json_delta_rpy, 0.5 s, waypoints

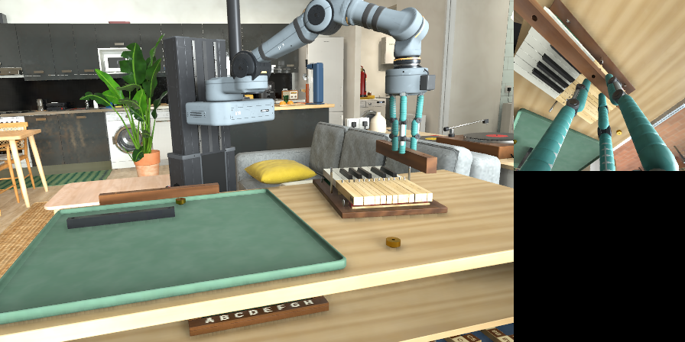R 703 67 139, 0 0 -100, 66 75 0, 36. Base. Camera 1149 -894 303, -71 68 -21, 70 72 -4

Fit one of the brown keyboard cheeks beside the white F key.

{"arm": {"position": {"x": 15.4, "y": 16.3, "z": -5.6}, "rotation": {"roll": 0.0, "pitch": 0.0, "yaw": 0.1}, "grip": 0.21}}
